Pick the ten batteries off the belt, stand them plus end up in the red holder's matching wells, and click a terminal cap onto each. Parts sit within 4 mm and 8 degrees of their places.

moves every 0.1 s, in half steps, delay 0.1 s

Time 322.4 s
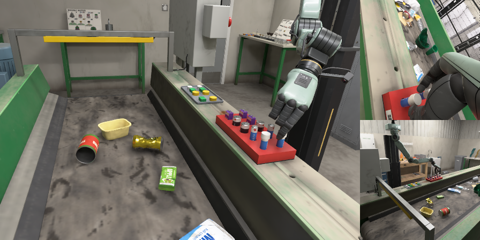C525 R575579410478597510448497414018t519530648i520582650m508553585r487550577e625524515

R499484502m500500503
R499478502m500500502
R499474502m500500502
R500474500m500500502
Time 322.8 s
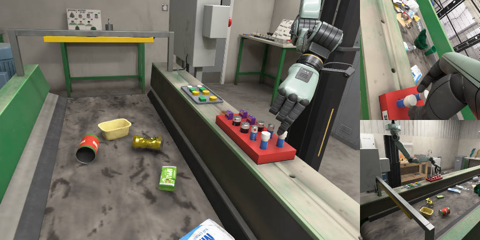C525 R575574411478597510449497414018t519530648i520582650m508553588r487548579e625524515

R500484500
hold
hold
R496498507t500498501i499502500
R493492517
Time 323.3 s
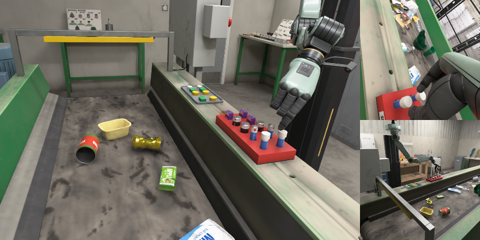C525 R575572411478597510449497414018t519530648i520582650m508553589r487548579e625524515

R485486531t500498500
R477482545499500502500
R471484560
R470486570
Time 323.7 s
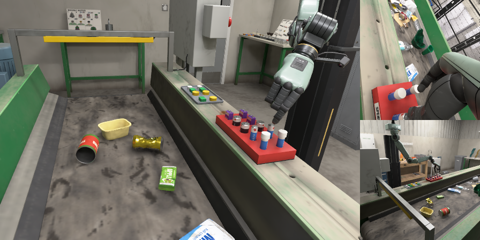C525 R571569419477597509449496414021t519528649i520584650m508553590r487548579e625528523

R470490575501500498500
R472496574
R472502574
R473506577
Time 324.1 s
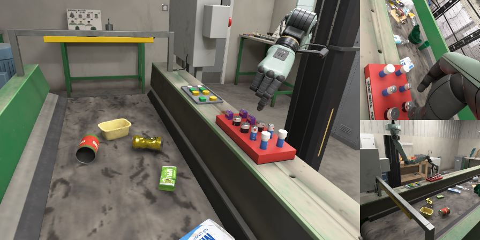C525 R564567435478597509449496414022t519528649i520584650m508553590r487548579e625533535

R472508578
R471508580
R473510581503502499500
R476510580
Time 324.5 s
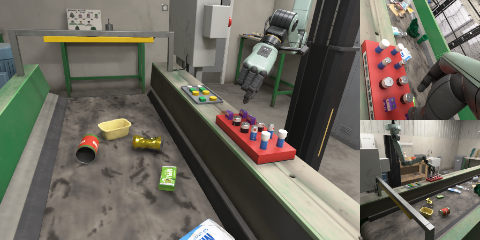C525 R557569455478597509448497414022t519528649i520584650m508553590r487548579e627537547

R477510579
R478512577
R479514575503502499500
R480516576503504499500
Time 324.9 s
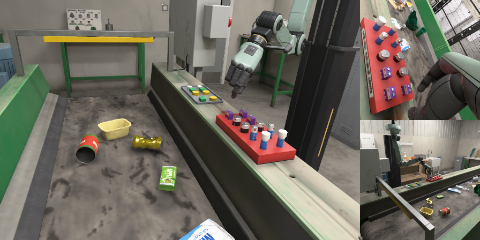C525 R553571470479597510448497415022t519528649i520584650m508553590r487548579e631539557

R479516575
R479516575502504501500
R479516578
R481516579502504501500
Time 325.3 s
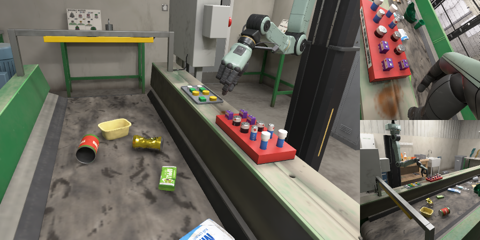C525 R548575488479597511446498416022t519528649i520584650m508553590r487548579e637540565

R482516577502504501500
R484518578502506501500
R484518574501506503500
R485518567501506503500
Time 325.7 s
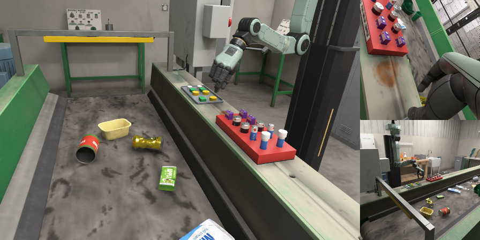C525 R544578505479597512443498418022t519528649i520584650m508553590r487548579e643540569

R489522556
R493526542502504501500
R496528528
R497526517501502503500
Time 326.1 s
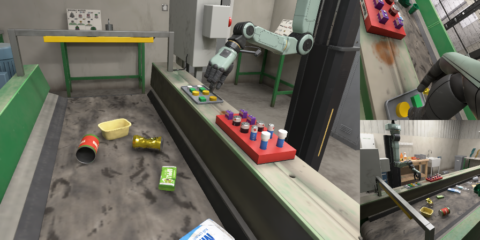C525 R542584517479597513441497420022t519528649i520584650m508553590r487548579e647540571

R501522507
R501514503
hold
R500502500
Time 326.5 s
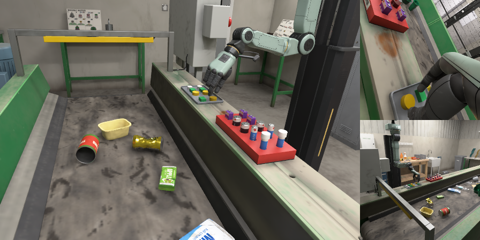C525 R542588518478597513440497420022t519528649i520584650m508553590r487548579e648540571

hold
hold
R502506501501500498500
R503512502
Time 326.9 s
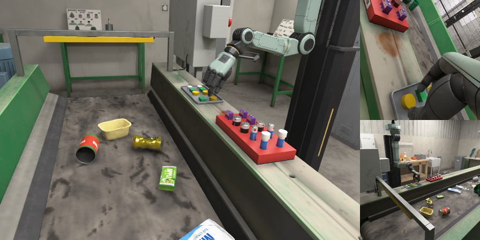C525 R542589518478597514440498420022t519528649i520584650m508553590r487548579e648540571

R503514502
R502514501
R500514500
R500512500
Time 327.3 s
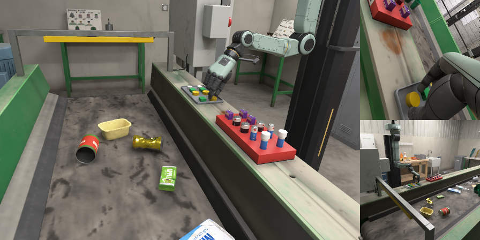C525 R542592518478597514440498420022t519528649i520584650m508553590r487548579e648540572

R500510500
R502506501
hold
R500502500
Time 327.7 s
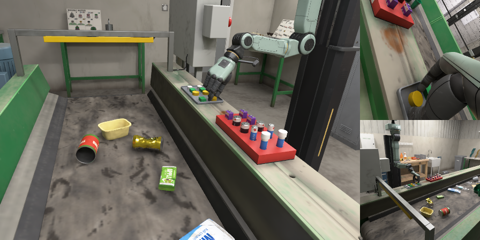C525 R543593518478597514440498420021t519528648i520584650m508553590r487548579e649540572

Rt500502500i500497500
Rt501505500i501493500
hold
Rt501505500i501493500
Rt501502500i501496499
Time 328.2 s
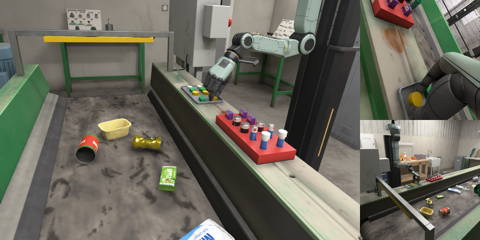C525 R543593519478597514440498420016t519530649i520579651m508553590r487548579e649540572

Rt501508498i501491497m500499498r500501498
Rt502514497i502486496m500499496r500500496
Rt502516496i502486496
Rt502517496i502486496m500500496r500500497
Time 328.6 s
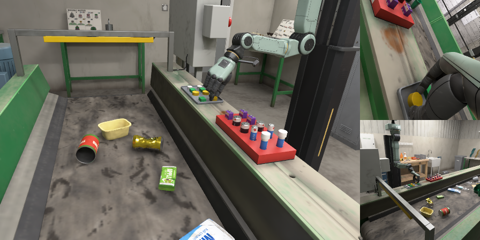C525 R543593518478597514440498420014t519531649i521576650m508552587r487548576e649540572

Rm500500496r500500497
Rt502515497i502487497m500500496r500500497
Rt502516496i502486496m500500496r500501497
Rm500500496r500501497
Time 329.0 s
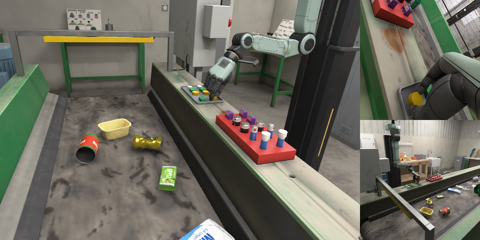C525 R543593518478597514440498420013t519532648i521576650m508552582r487548573e649540572

R500500500m500500496r500501497
R500498500t502510498i501490497m500500497r500501497
R498492499t502509498i501492497m500501497
R498486499t502506499i501494499r500501498
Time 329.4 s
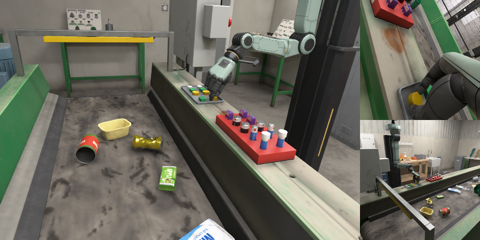C525 R543593518478597514440498420013t519532648i521576650m508552577r487550569e649540572

R499480497r500501499
R499474490500498500500m500501501
R499470481t500507499i501493498
R501468469498498499500
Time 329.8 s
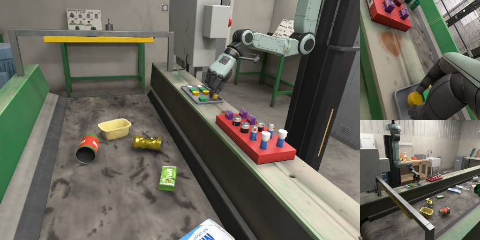C525 R542588517478597513441497419014t520532649i521577651m508554576r487551568e647540571

R502468455498496499500
R501468441497496501500
R502472430496496500500
R504472427495494497500
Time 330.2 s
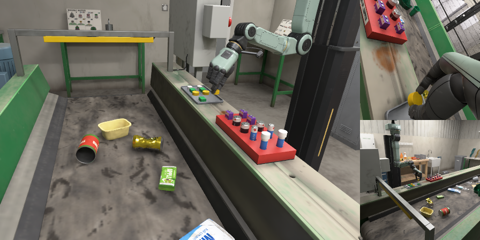C525 R543580503477597511443496418014t519532649i521576650m508554577r487551568e642541569

R503472424
R503472424497496498500t501508498i501492498
R505472421496496500500t501507498i501493498
R507474422496498500500t501508498i501492498
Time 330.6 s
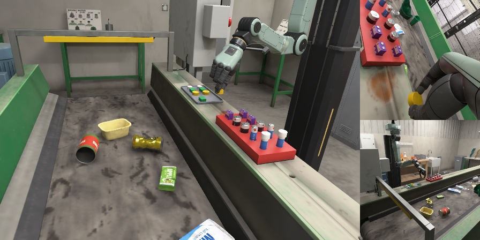C525 R544574486478597508446495416014t519532649i521576650m508554577r487551568e634540562

R509476423497498498500t501507498i501493498
R511478423497498498500t501507499
R511480423497498498500
R511484423497500498500
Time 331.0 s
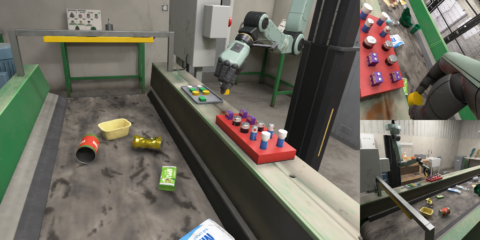C525 R546569471479598506446494416014t519532648i521576650m508554577r487551568e627538553

R512488422497500496500
R513494423t501508498
R513500423499500497500t501510498i501492498m500500499
R515506424t501511497i501490497
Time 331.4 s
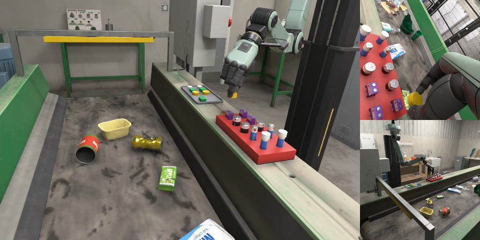C525 R549568453481598506446495416014t519532649i521576650m508554577r487551568e622535542

R517510425499502497500t501512497i501488497
R519518433500502496500t501514497i502487497
R516524443t501515496i502485496
R512528458501500498500t502515496
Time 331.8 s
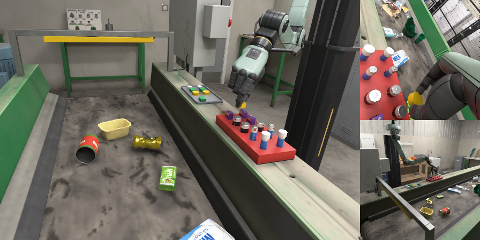C525 R553571437484599507445497417013t519533648i521576650m508554576r487551568e619531532

R510528474
R505528487
R501522494t501512497i502487496
R501514498t501510498i502489497
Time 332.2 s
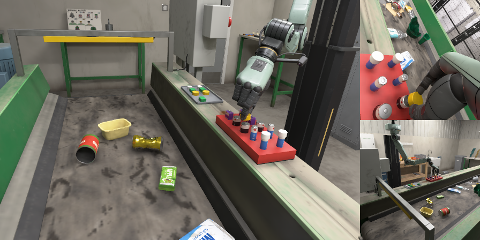C525 R554577432485599508445498417013t519533648i521576650m508554576r487551568e619530529

R500508500t501506499i501493498r500501500
R500504500
hold
Rm500500501r500500501
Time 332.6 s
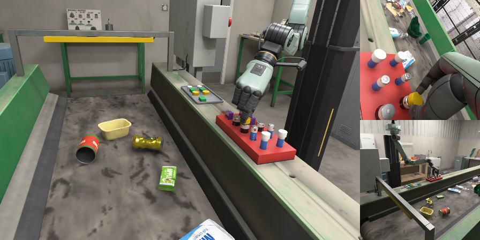C525 R554579432485599507445497416014t519532649i521576650m508554576r487552567e619530530

hold
hold
R502502501
R503502502
R503502502499500502500
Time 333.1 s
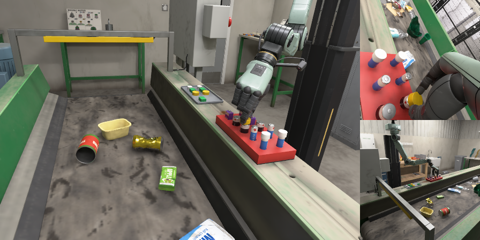C525 R555579432485599507445497416014t519532649i521576650m508554577r487552568e619530530

R502502501
R500504500
hold
R500502500
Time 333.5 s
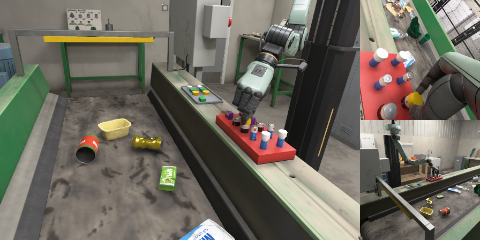C525 R555580432484598507445497416014t519532649i521576650m508554577r487552568e620530530

R501502498
R503502499
R503502499502500501500
R502504501503500504500
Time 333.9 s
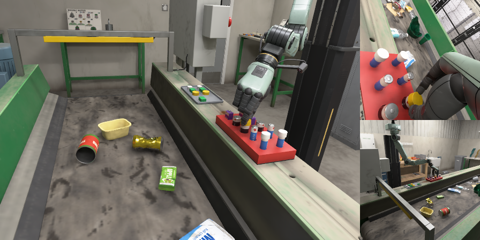C525 R555580431484598507445497416014t519532649i521576650m508554577r487552568e620530530

R501504498503500506500
R501504498503500506500
R500502500504500505500
R502502501503500504500
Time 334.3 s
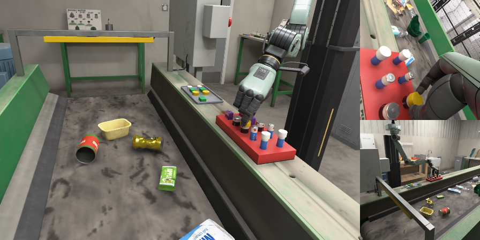C525 R555581431480597510445497416014t519532649i521576650m508554577r487552568e621530529

hold
hold
R500498500
hold
R500502500t501508498r500500499
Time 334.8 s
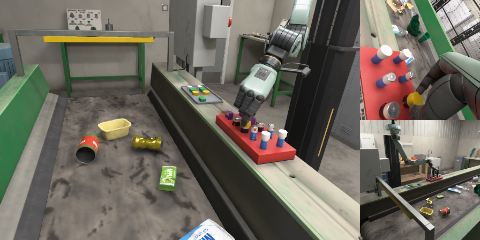C525 R555581431479597510445497416014t519532649i521576650m508554577r487552568e621530530

R500506500502500501500m500500499
R500506500
R500504500
R500506500
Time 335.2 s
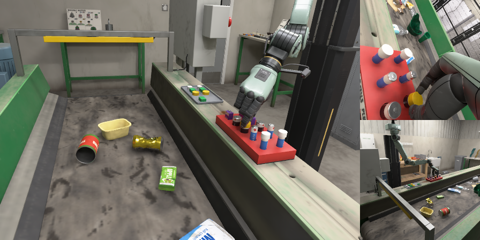C525 R555582431478597511445497416014t519532648i521576650m508554576r487552567e621530529

hold
R500506500t501510498i501491498
R500508500t501512497i502489497
Rt501513497i502487497
